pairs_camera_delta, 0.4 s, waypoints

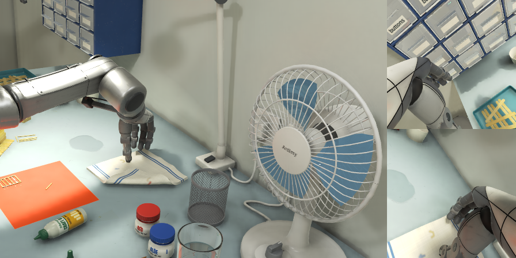R -153 52 1175, -9 88 46, 25 -43 87, 49, tips 13 18 134, 25 83 135, 6 84 135, -11 84 131. L -602 -411 1488, -10 89 44, -79 20 -58, 104, tips 9 10 133, 25 -112 135, 7 -113 135, -11 -113 131. Camera 618, 9 -89 -44

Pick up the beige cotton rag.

R: position x=-4 y=+19 z=+10 grip=-13 thumb thumb_x=+0 thumb_y=+6 thumb_z=+0 index index_x=+0 index_y=-8 index_z=+0 middle middle_x=+0 middle_y=-8 middle_z=+0 ring ring_x=+0 ring_y=-8 ring_z=+0 | L: position x=+0 y=+0 z=+0 rotation rx=+0.0 ry=+0.0 rz=-0.1
